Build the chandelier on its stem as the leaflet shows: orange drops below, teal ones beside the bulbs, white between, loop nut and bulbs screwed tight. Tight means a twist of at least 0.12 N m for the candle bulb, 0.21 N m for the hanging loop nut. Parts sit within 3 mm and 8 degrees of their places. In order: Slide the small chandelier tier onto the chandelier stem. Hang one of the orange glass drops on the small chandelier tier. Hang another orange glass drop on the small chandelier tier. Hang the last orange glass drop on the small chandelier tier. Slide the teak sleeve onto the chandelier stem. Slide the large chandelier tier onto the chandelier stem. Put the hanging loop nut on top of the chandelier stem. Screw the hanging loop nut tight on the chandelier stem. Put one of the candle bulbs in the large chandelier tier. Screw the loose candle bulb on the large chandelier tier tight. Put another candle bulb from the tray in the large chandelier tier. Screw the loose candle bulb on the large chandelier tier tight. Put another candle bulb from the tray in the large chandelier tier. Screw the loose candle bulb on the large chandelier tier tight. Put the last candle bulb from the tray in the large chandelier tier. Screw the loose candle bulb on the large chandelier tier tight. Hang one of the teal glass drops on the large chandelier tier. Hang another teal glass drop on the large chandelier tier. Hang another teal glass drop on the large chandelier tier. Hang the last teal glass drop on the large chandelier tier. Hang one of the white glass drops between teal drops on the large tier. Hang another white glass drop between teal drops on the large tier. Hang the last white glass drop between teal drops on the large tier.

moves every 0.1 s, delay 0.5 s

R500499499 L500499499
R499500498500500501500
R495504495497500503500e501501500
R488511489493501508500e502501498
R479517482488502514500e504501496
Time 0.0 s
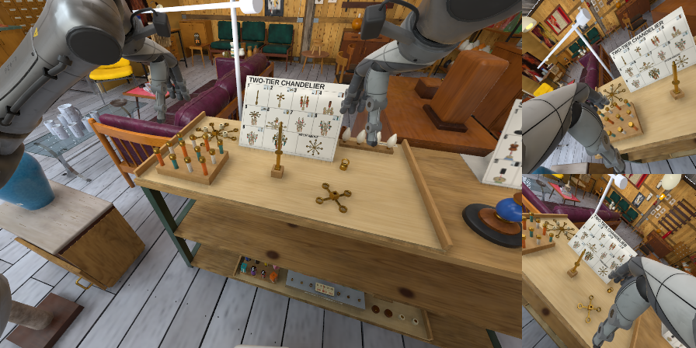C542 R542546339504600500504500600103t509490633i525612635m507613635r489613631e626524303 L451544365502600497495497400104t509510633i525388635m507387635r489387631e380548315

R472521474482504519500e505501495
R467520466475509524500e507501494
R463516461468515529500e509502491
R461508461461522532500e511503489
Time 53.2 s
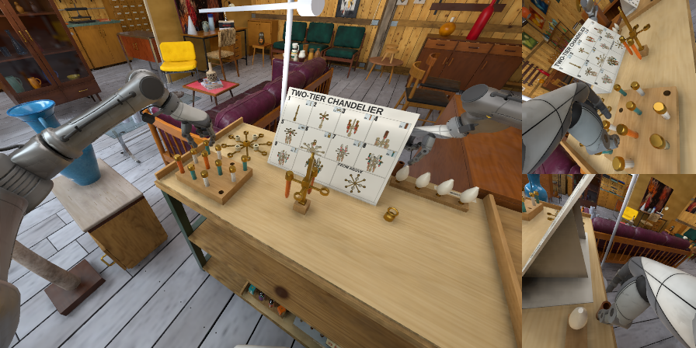C542 R625608391480597490454500589023t514523634i517578636m506547580r489543571e636541296 L451591393495599511402497479021t514475634i516423636m507453580r489456571e381565314

hold
hold
L500500499
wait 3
L499509498
L499518497t500499501i500503500
L499519497t501496501i500506500
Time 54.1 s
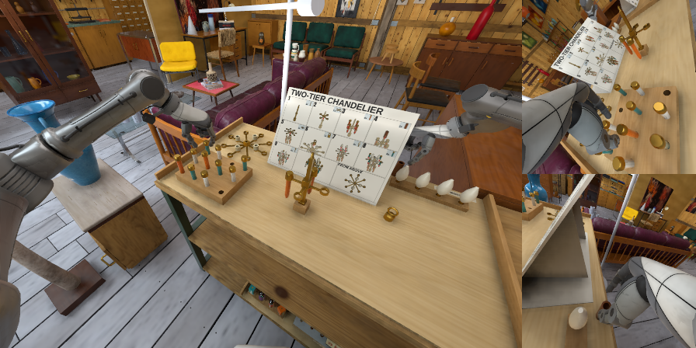C542 R625608391480597490454500589023t514523634i517578636m506547580r489543571e636541296 L451592393494599511402497479021t514475634i516423636m507453580r489456571e381565314

L500514498t501492500i500509500e501506499
L500508498t502490500i501510500e501502500
Lt502489500i501506500
Lt500500499i500503499
Lt500496498i501509497m500500499r500500499
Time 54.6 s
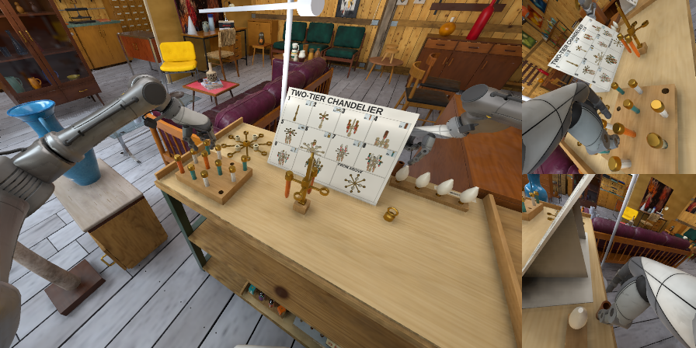C542 R625608391480597490454500589023t514523634i517578636m506547580r489543571e636541296 L451596393494599511402497479020t514475634i516424636m507453580r489456571e380567313

Lt501491496i502514495m500500496r500500497
Lt501485495i502514495
L499496499t501485496i502513496m500500497r500500497
L500481499t501485496m500500497r500500497
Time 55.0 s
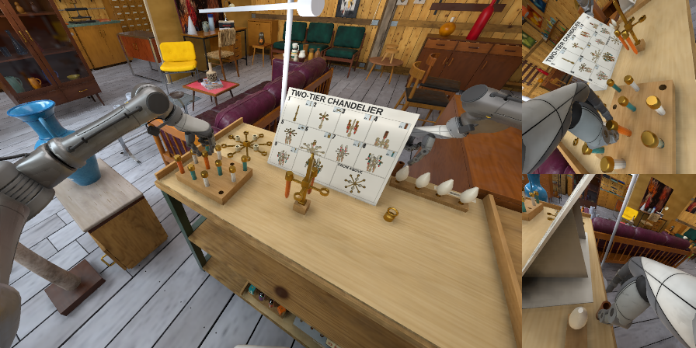C542 R625608391480597490454500589023t514523634i517578636m506547580r489543571e636541296 L451600393494599511402497479008t516467635i517431637m507453580r489456571e380569313

L501463498t501485496m500500497r500500497
L503450496500501500500t501486496m500500497r500500497
L507445494500503500500t501486496m500500497r500499497
L515447488500504500500t501486496m500500497r500499497
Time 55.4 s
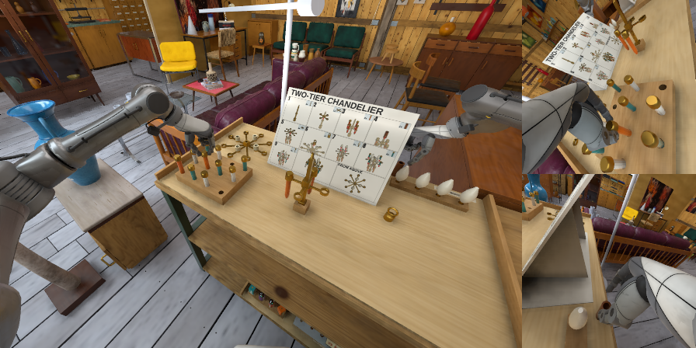C542 R625608391480597490454500589023t514523634i517578636m506547580r489543571e636541296 L451600393494599511402497479008t516468634i517434635m507453577r489456569e380568312

L523454482499504500500t501486496m500500497r500499497
L532464476499504500500t501486496m500500497
L539473472500505499500t501486496m500499497r500499498
L543483471500504499500t501486496e513492510
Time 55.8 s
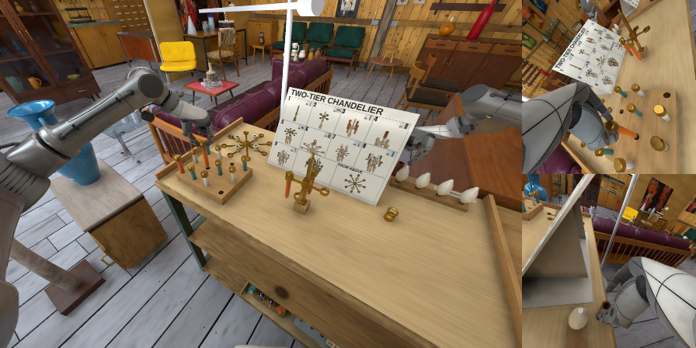C542 R625608391480597490454500589023t514523634i517578636m506547580r489543571e636541296 L452587392494599512402497480008t516467634i517434635m507452574r489456565e380562314

L544491470500504500500t501486496r500499499
L544494468499504500500t501486496
L544494466499503499500t501486496
L545494465500503499500t501486496
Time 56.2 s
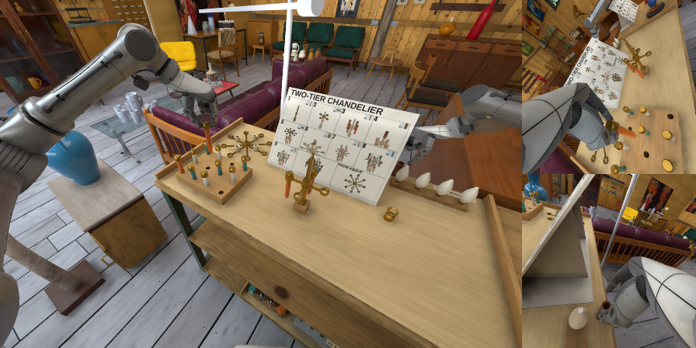C542 R625608391480597490454500589023t514523634i517578636m506547580r489543571e636541296 L464566384495599512401497487008t516467634i517434635m507452569r489455561e385552319

L545493466500504499500t501486496
L546493466500504499500t501486496
L546494466500503499500
L546495465500503500500
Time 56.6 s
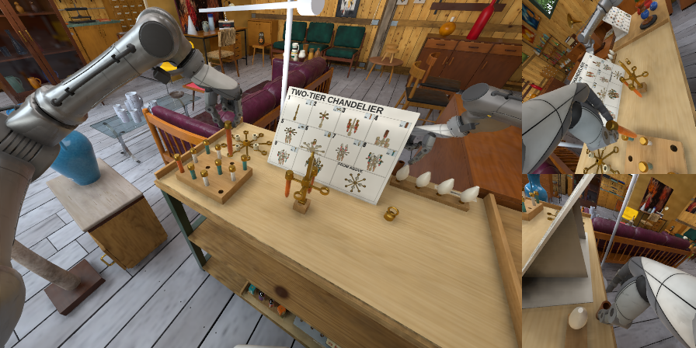C542 R625607391480597490454500589023t514523634i517578636m506547580r489543571e636541296 L481561373495599512400496492008t516467634i517434635m507451568r489454560e390549323

L545498466500504500500
L541507470500504499500
L534516476500504499500
L520522485500503499500
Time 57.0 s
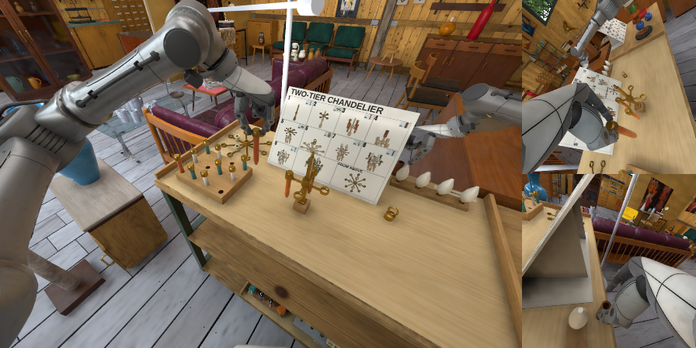C542 R625607391480597490454500589023t514523634i517578636m506547580r489543571e636541296 L503559357496599512400497497008t516467634i517434635m507451568r489454560e404547330

L507522493500502499500
L500514498
hold
hold
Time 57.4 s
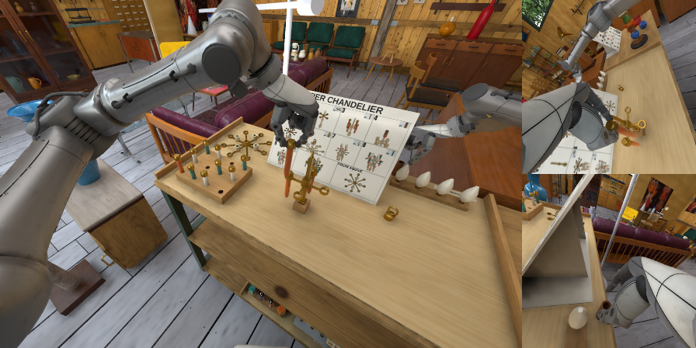C542 R625607391480597490454500589023t514523634i517578636m506547580r489543571e635541296 L522560344497599512400496502008t516467634i517434635m507451568r489454560e418547335

hold
hold
hold
hold
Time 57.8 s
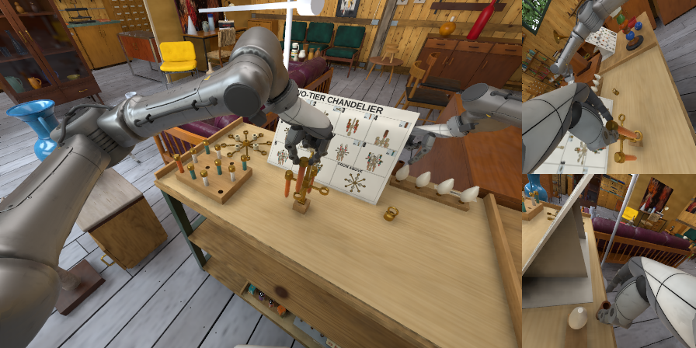C542 R624607391480597490454500589023t514523634i517578636m506547580r489543571e636541296 L526568341497599512400497505008t516467634i517434635m507451568r489454560e419552335

hold
hold
hold
hold
hold
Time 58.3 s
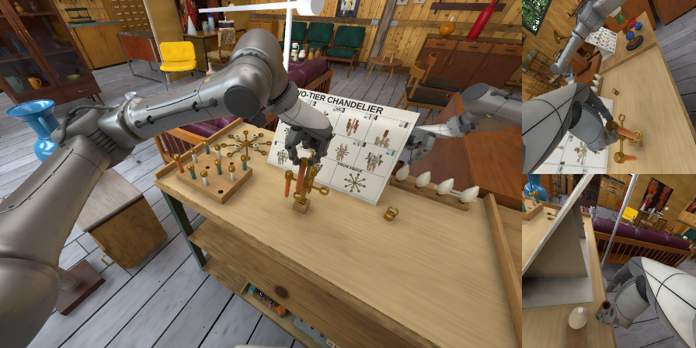C542 R625607391480597490454500589023t514523634i517578636m506547580r489543571e636541296 L526568341498599512400497505008t516467634i517434635m507451568r489454560e419552335

hold
L499511498
L499523498
L499530498
L498532499
L498534499
L499534498
L500528498
L500521499
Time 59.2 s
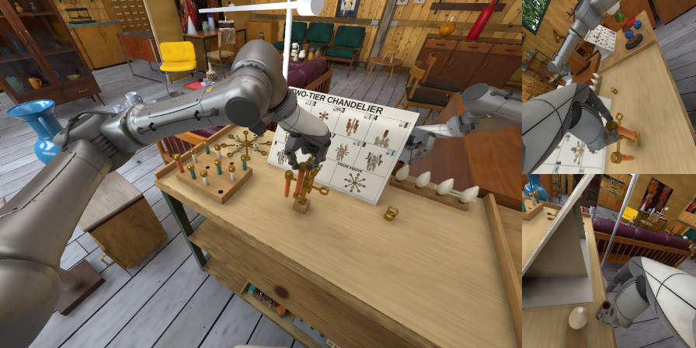C542 R624607391480597490454500589023t514523634i517578636m506547580r489543571e636541296 L526573341498599512400497505008t516467634i517434635m507451568r489454560e418555335

L499512499
hold
hold
hold
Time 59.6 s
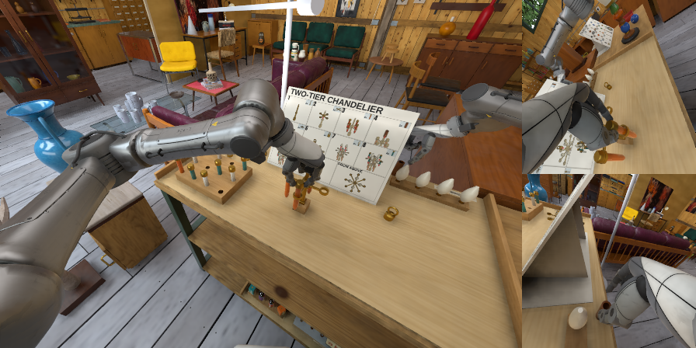C542 R625607391480597490454500589023t514523634i517578636m506547580r489543571e636541296 L526588341498599512400497505008t516467634i517434635m507451568r489454560e417565333

hold
Lt501490497i501511497
L499500499t500496499i500504499
Lt500501500i500499500
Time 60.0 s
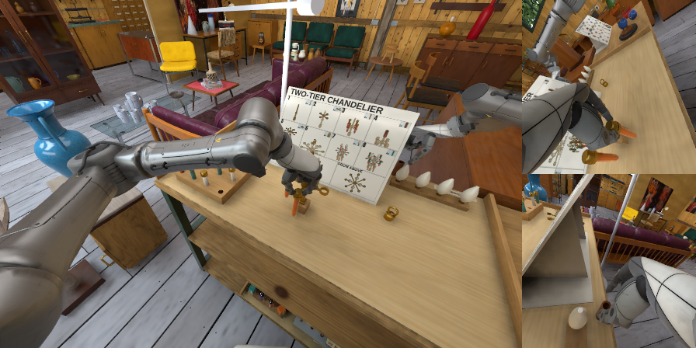C542 R625607391480597490454500589023t514523634i517578636m506547580r489543571e636541296 L526594341498599512400497505008t516467634i517434635m507451568r489454560e416570332

hold
Lt500501500i500499500
L499496498
L500483498t500503500i500497500
L499467498t499506500i500493500m500501503r500501503
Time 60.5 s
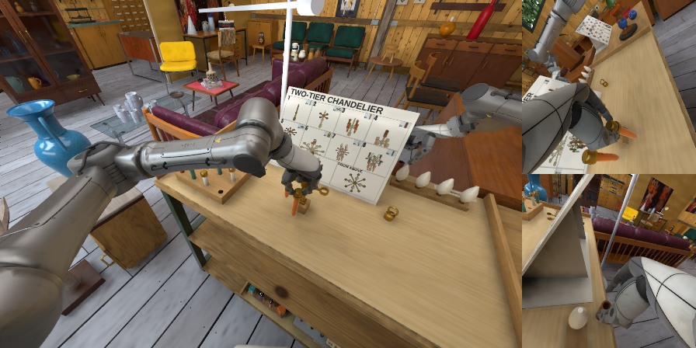C542 R625607391480597490454500589023t514523634i517578636m506547580r489543571e636541296 L526594341498599512400497505009t516468634i516433636m507451568r489454560e416570332

L496455500500498500500t499506500i500492500m500500505r500502506
L491451504500497500500m500502508r500503507
L476461512499496500500t500501500m499501508r500502507
L462476518499496500500
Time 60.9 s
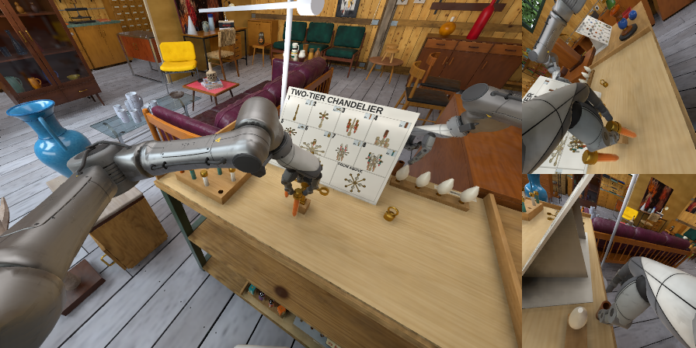C542 R625607391480597490454500589023t514523634i517578636m506547580r489543571e636541296 L526591341498599513400497505013t515470634i517431636m507451568r489454560e417568333

L453493520500496500500r500500503
L451505520500496500500m500500502
L452510520500497500500
L452511521500497501500
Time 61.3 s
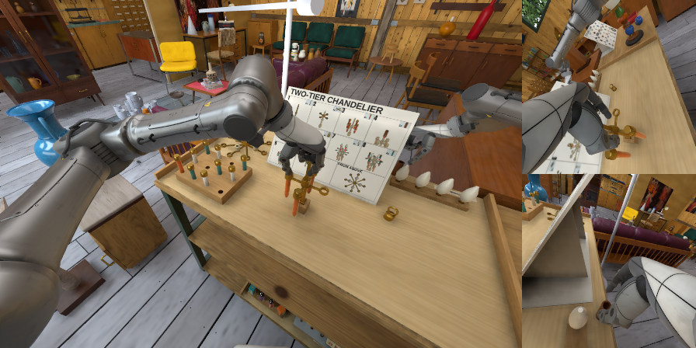C542 R624607391480597490454500589023t514523634i517578636m506547580r489543571e635541296 L524574342498599513400497502021t514476634i517423636m507453575r489457567e416558334

L452510521500497501500r500500501
L452510522500497501500
L452510522500497500500
L452511522500496500500
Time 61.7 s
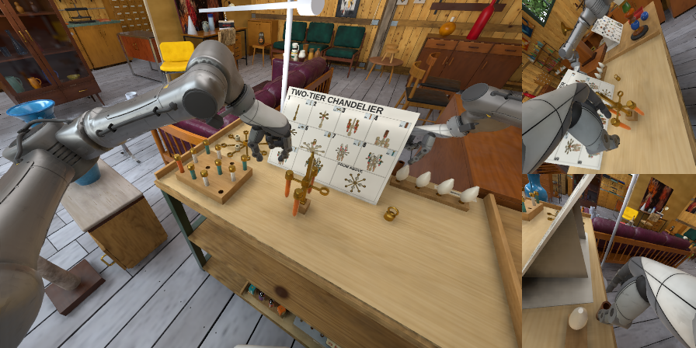C542 R625607391480597490454500589023t514523634i517578636m506547580r489543571e636541296 L504573351497599512400498496021t514476634i517422636m506453579r489457571e401556329

L452510522500496501500
L453510522500497501500
L453510522500497500500
L452511522500497500500
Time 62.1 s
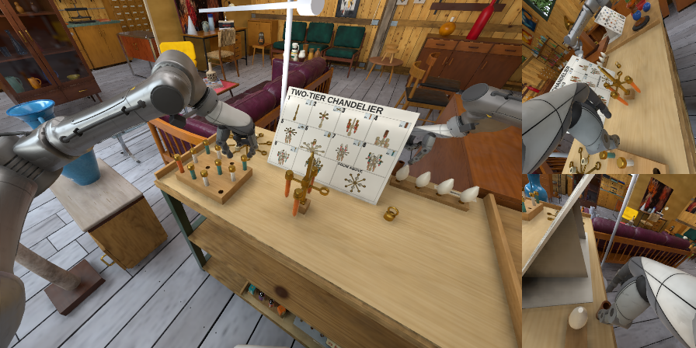C542 R625607391480597490454500589023t514523634i517578636m506547580r489543571e636541296 L484578361496599512400497492021t514476634i517422636m507454580r489457572e386558319

L450511522500497501500
L450512522500497501500e491499490
L452511520500497501500e491499489
L456509517501497501500
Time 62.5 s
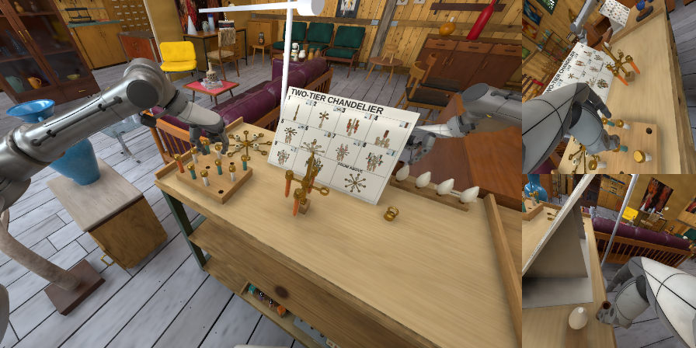C542 R625607391480597490454500589023t514523634i517578636m506547580r489543571e636541296 L461583372496599511401498486021t514476634i517422636m507454580r489457572e374560309

L465508513501497501500
L476506509
L487503505500499500500
hold
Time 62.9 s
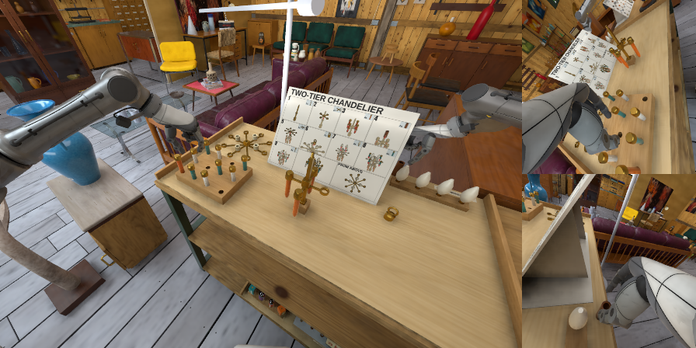C542 R625608391480597490454500589023t514523634i517578636m506547580r489543571e636541296 L440589381496599511402498482021t514476634i517422636m507454580r489457572e369560303

hold
hold
hold
hold
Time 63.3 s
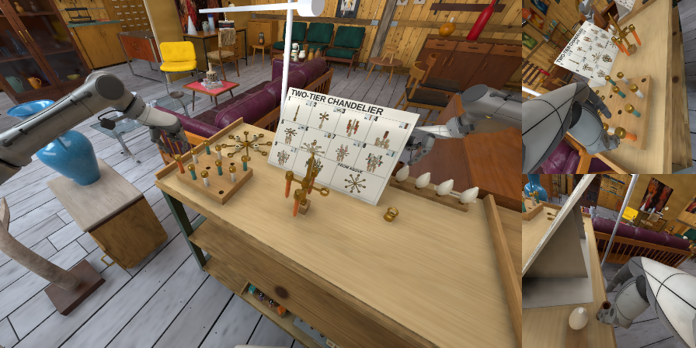C542 R625608391480597490454500589023t514523634i517578636m506547580r489543571e636541296 L429592386495599511402497480021t514476634i517422636m507454580r489457572e368561301

hold
L501509499
L501518499t500499500i499502500
L501519499t501495500i500506500
L501515499t501492500i500509500
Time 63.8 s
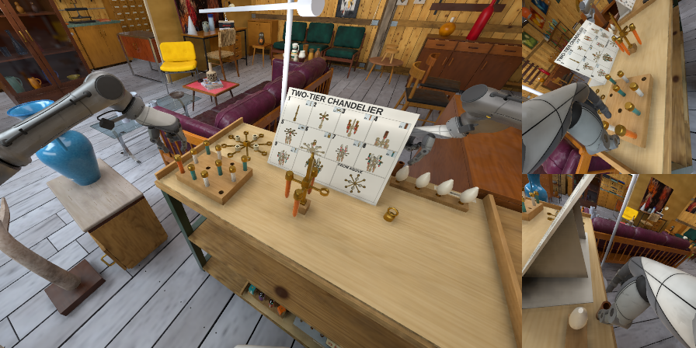C542 R625608391480597490454500589023t514523634i517578636m506547580r489543571e636541296 L429592386495599511402497479021t514476634i517422636m507454580r489457572e368561301

L501508499t502490500i501511499
L500502499t502490500i500506499
Lt501495500i500503500
Lt500498499i500506499r500500499
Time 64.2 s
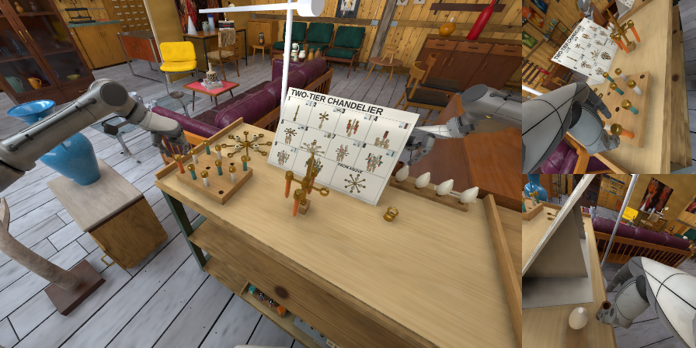C542 R625608391480597490454500589023t514523634i517578636m506547580r489543571e636541296 L429597386495599511402497479020t514475634i516423636m507454580r489457572e368563301

L500499499t500494497i502512496m500500497r500500497
Lt500489496i502516495
L500496499t501487496i502513496m500500496r500500497
L500482499t501485496m500500497r500500497
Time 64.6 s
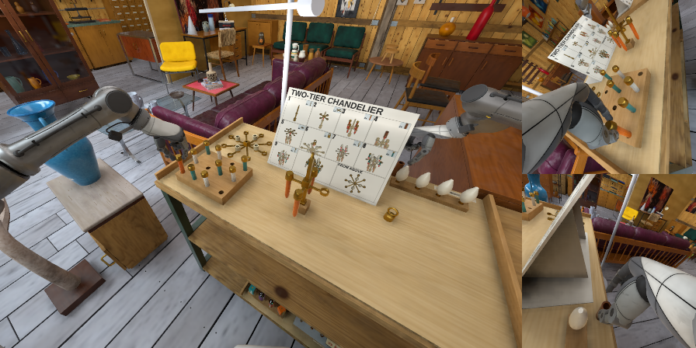C542 R625608391480597490454500589023t514523634i517578636m506547580r489543571e636541296 L430600386495599511402497479007t516466635i517431636m507453580r489457572e368565300

L500466498t501485495m500500497r500500497
L501454497t501485496m500500497r500500497
L505447495t501486496i502513496m500500497r500499497
L513447489t501486496m500500497r500499497e505475509
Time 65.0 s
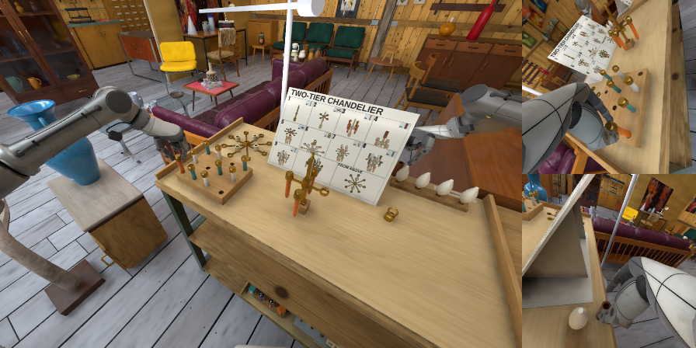C542 R625608391480597490454500589023t514523634i517578636m506547580r489543571e636541296 L430600386495599511402497479007t516468634i517435635m507453577r489457568e368565300

L521453483t501486496m500500497r500499497e503475506
L530464477t501486496m500500497e504484506
L538476472t501486496m500499497r500499498e505491507
L542486470500500500500t501486496e506496508
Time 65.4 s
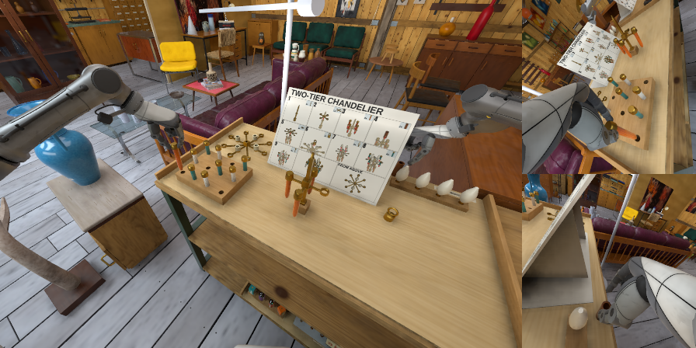C542 R625608391480597490454500589023t514523634i517578636m506547580r489543571e636541296 L430585386495599511402497479007t516467634i517434635m507453573r489457565e368560302

L543494468t501486496m500499499r500498499e507499509
L544499468t501486496
L545500469t501486496
L546500470t501486496
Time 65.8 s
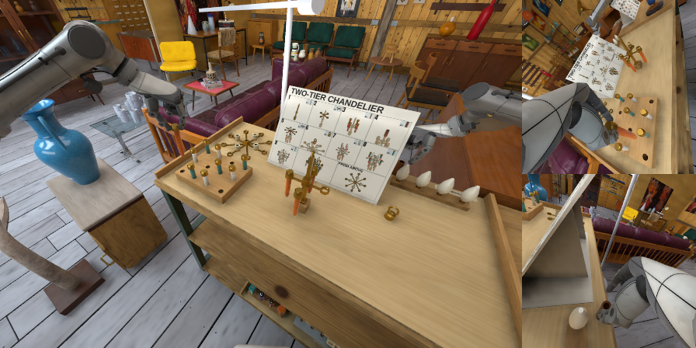C542 R625607391480597490454500589023t514523634i517578636m506547580r489543571e636541296 L441566378494599511402497479007t516467634i517434635m507453569r489456562e369549303

L548500472t501486496
L549499474t501486496
L550498477t501486496
L551498481t501486496
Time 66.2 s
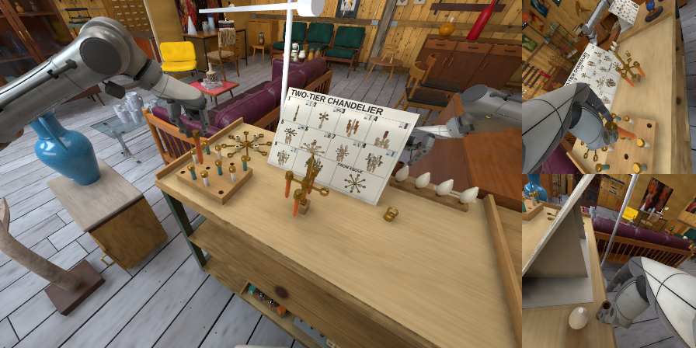C542 R625608391480597490454500589023t514523634i517578636m506547580r489543571e636541296 L463565364494599512402496479008t516467634i517434635m507452568r489453560e372549308

L552498484t501486496
L553499488t501486496
L553499491t501486496
L553499493t501486496
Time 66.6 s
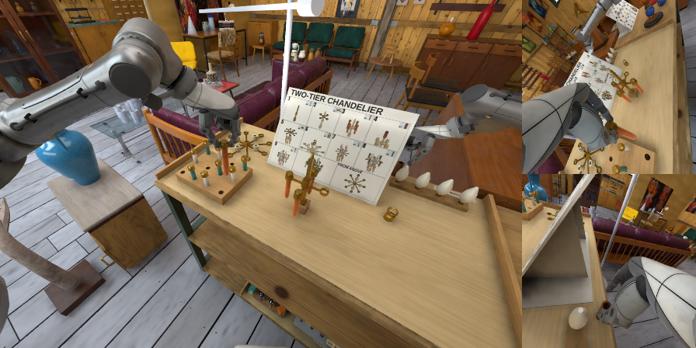C542 R625608391480597490454500589023t514523634i517578636m506547580r489543571e636541296 L481565354494599511402496479008t516467634i517434635m507452568r489453560e379549315

L553498494t501486496
L554497494t501486496
L554497495t501486496
L552499495t501486496
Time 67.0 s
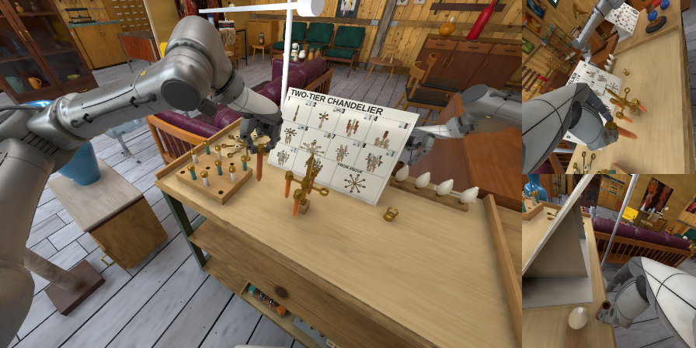C542 R625608391480597490454500589023t514523634i517578636m506547580r489543571e636541296 L507565348494599511402496479007t516467634i517434635m507452568r489453560e402548329

L547502496t501486496
L531509497t501486496
L515514498t501486496
L503510499t501486496
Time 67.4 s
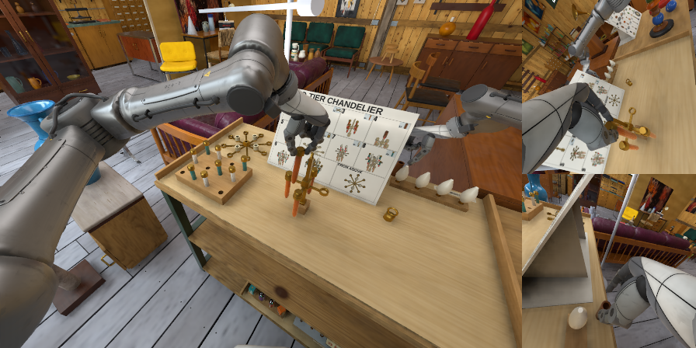C542 R625608391480597490454500589023t514523634i517578636m506547580r489543571e636541296 L528564346494599511402496479007t516467634i517434635m507452568r489453560e419546335

Lt501486496
Lt501486496
Lt501486496
Lt501486496
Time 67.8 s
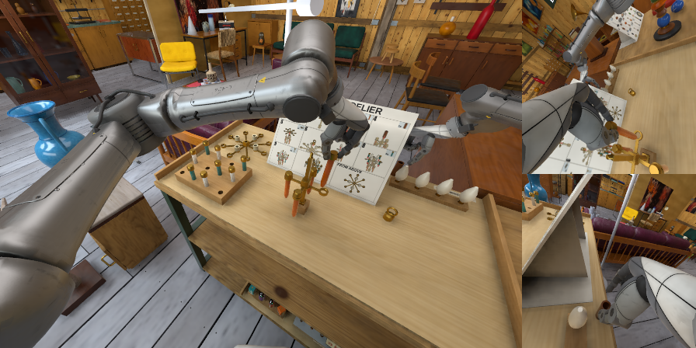C542 R624608391480597490454500589023t514523634i517578636m506547580r489543571e635541296 L546568345494599511402496479007t516467634i517434635m507452568r489453560e437547338

L499499500t501486496
Lt501486496
Lt501486496
Lt501486496
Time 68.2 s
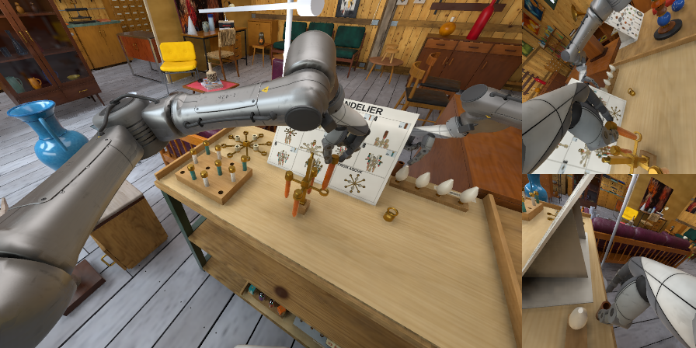C542 R624608391480597490454500589023t514523634i517578636m506547580r489543571e635541296 L546569345494599511402497479007t516467634i517434635m507452568r489453560e438548338

Lt501486496
L499501499t501486496
L499511498
L499522498501500499500
L499530498
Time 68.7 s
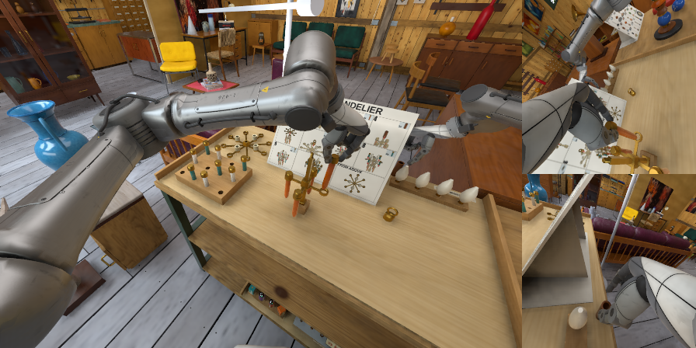C542 R624608391480597490454500589023t514523634i517578636m506547580r489543571e635541296 L546569345494599511402497479007t516467634i517434635m507452568r489453560e438548338

L499533498
L498533498
L498532498
L498528498
L499522498
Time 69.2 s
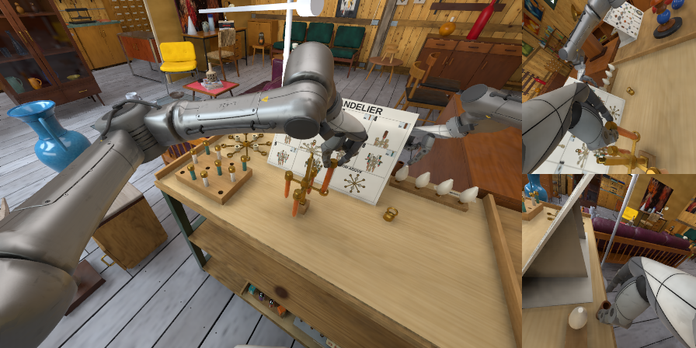C542 R624608391480597490454500589023t514523634i517578636m506547580r489543571e635541296 L546575345495599512402498479007t516467634i517434635m507452568r489453560e437554338

L499512498
hold
hold
hold
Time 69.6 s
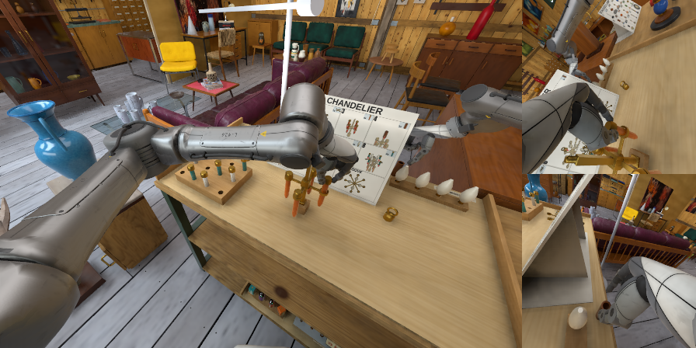C542 R624608391480597490454500589023t514523634i517578636m506547580r489543571e635541296 L546588345495599512402498479007t516467634i517434635m507452568r489453560e436562337

hold
hold
L498499499
hold
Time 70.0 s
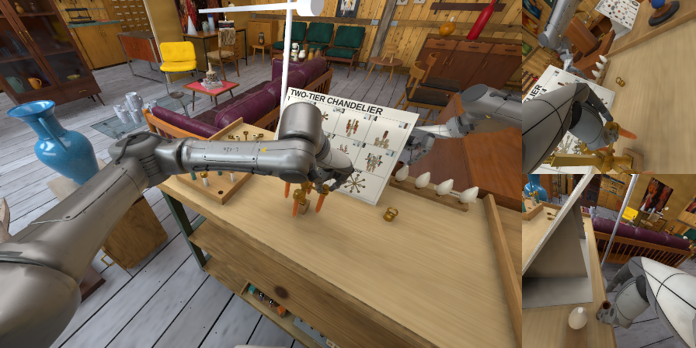C542 R624608391480597490454500589023t514523634i517578636m506547580r489543571e635541296 L546594344495599512402498479007t516467634i517434635m507452568r489453560e435566337

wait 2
R501508501 L499500499t501493498i501507498
R503516503t500502500i499498500 Lt500501500i500501500
R502519502t501506500i500494500 Li500499500
R500515500t502509500i500491500
R499507498t502510500i501489500 Lt500500499i500499500
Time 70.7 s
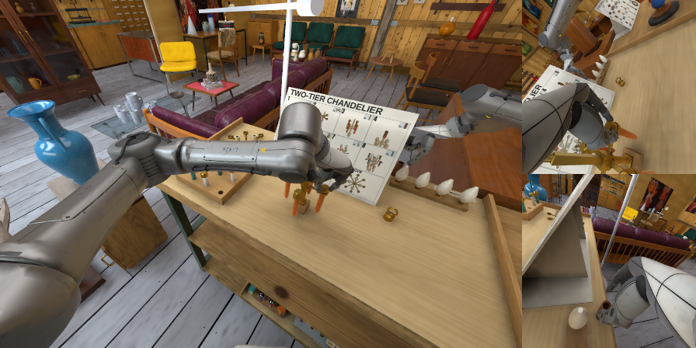C542 R624608391480597490454500589023t514523634i517578636m506547580r489543571e635541296 L546594344495599512402498479007t516467634i517434635m507452568r489453560e435566337

Rt502511500i501489500 Lt500501500i500499500
Rt501503500i500496500 Lt499505500i499495500m500500501
Rt500504498i500494497 Lt499508500i500491499m500500502r500502505
Rt500509496i501489495m500500497r500500497 Lt499506500i499492500m500501508r500503507
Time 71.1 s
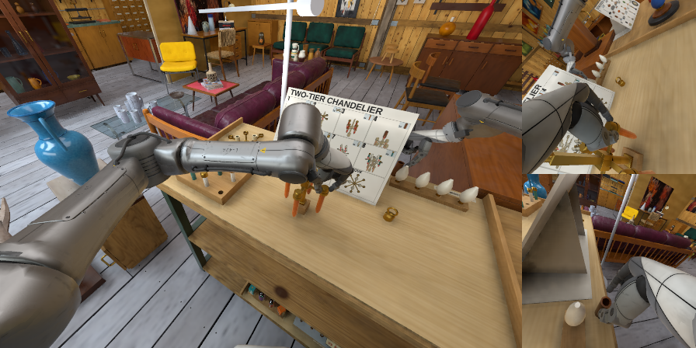C542 R626615392480597490454500589017t515527634i517575636m506547580r489543571e634546299 L546595344495599512402498479010t515469634i517433636m507452568r489453560e435566336

Rt501515495i502485495 Lt500502500m500500506r500503507
Rt501515495i502487496m500500496r500500497 Lm500500507r500501506
Rt501515496m500500497r500500497 Lm500500502
Rt501514496m500500497r500500497 Lm500500502
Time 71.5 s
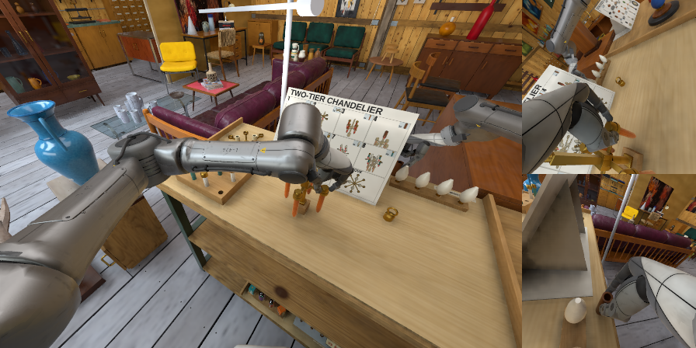C542 R626616392480597490454500589008t516533635i517568637m506547580r489543571e634547299 L546595344495599512402498479013t515470634i517431636m507452568r489453560e435566337

R498498498t501514496m500500497r500500497 Lm500500502r500500501
Rt501514496m500500497r500501497
Rt501514496m500500497r500501497 Lm500500502
Rt501514496m500500497r500501497 Lm500500502
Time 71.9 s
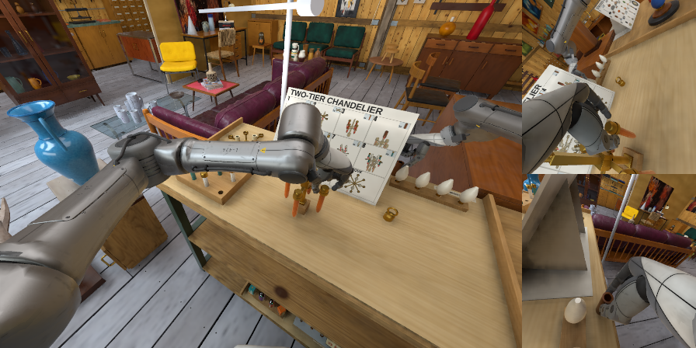C542 R626616392480597490454500589007t516533634i517566635m506547577r489543568e634547299 L546595344495599512402498479022t514475634i516423636m507452575r489457569e435566337

Rt501514496m500500497r500501498
R498489498t501514496m500500497 L499490499
R498473498500499500500t501514496m500501498r500501499 L499473499
R499456498500497500500t501514496m500501498r500501499 L495458499499500500500
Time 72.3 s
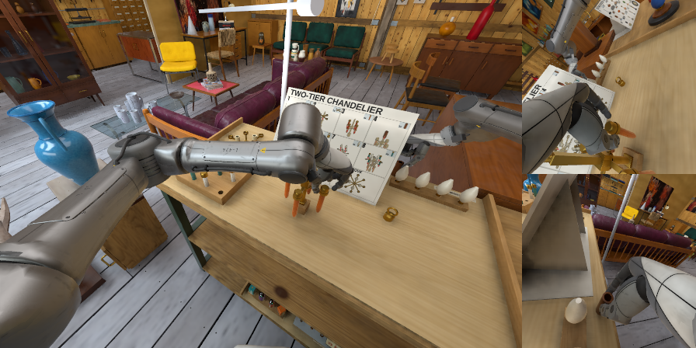C542 R626616392480597490454500589008t516533634i517566635m507547573r489544564e634546299 L546595344495599512402498479021t514475634i516423636m507453578r489457571e435566337

R499445498500496500500t501514496e494478504 L489449500e495464505
R498442498500496499500t501514496e492476507 L479449501499500500500e487463501
R498442499500496499500t501514496e489478509 L469452502
R498443500500496500500t501514496e486483514 L460462504499500500500
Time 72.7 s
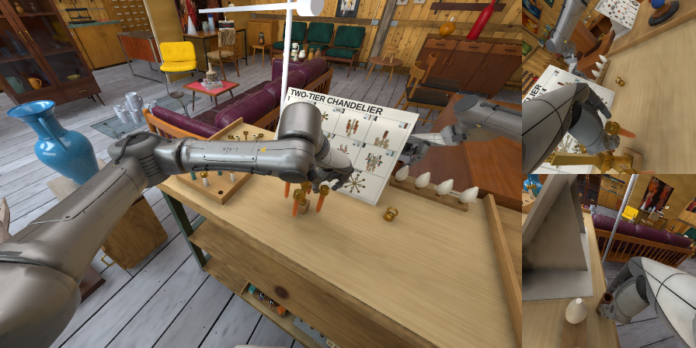C542 R625613392480597490454500589008t516533634i517566635m507548569r489545561e634544297 L546592344495599512402498479021t514475634i516423636m507453580r489457571e435563337

R498442500500495500500t501514496e481482518 L452472506
R498443498499495500500t501514496e477481519 L447482507498500500500
R496444494499495500500t500514496e477479517 L444489506
R491449486500495500500t500514496e490477504 L443493506
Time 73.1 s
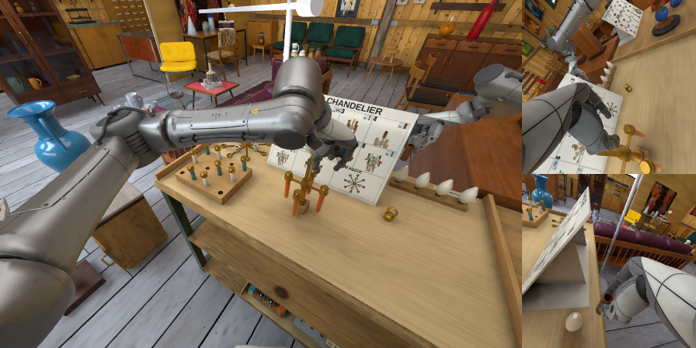C542 R626591391481598489449500586008t516533634i517566635m507548568r489546560e633534298 L539572345495599511402498479021t514475634i516423636m507453580r489457571e429549338

R485455476500495500500t500514496e507480485 L443494506499500501500
R480464465500494500500t500514496e520484469 L444494505
R476477456500494500500t500514496e527490459 L444494506
R472487452499495501500t500514496e526493455 L442495507498500500500
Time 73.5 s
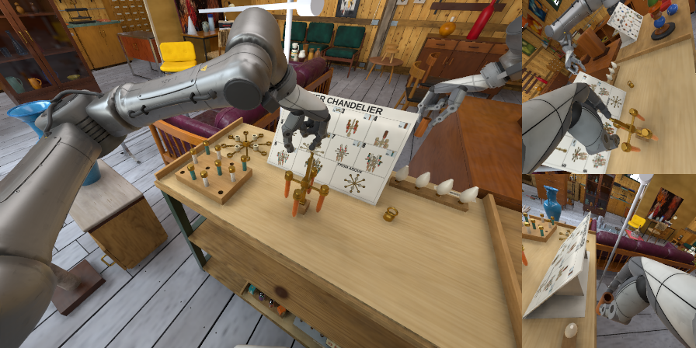C542 R626567391481597488444500583008t516533634i517566635m507548567r489546560e627525302 L519561348496599510402498479021t514475634i516423636m507453580r489457571e409545332

R467494454499496501500t500514496e521495458 L441495507
R461497459500495501500t500514496e515496466 L440495508
R456497466500495501500t500514496 L441494508
R451498474499495501500t500514496 L442494507499499501500
